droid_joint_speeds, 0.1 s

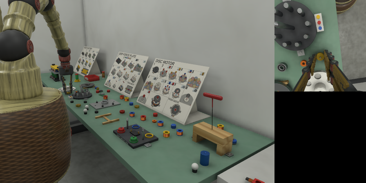R joints -68 42 27 70 0 40 -22, 283 635 28, 0 1 -100, -100 0 0, 24. Torso joints 256. Base. Camera 98 -934 449, 40 87 -28, 91 -42 -1

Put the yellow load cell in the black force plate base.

[0.00, -0.04, 0.00, 0.03, 0.00, 0.02, 0.00, 1.00, 0.000, 0.000, 0.000, 0.00]
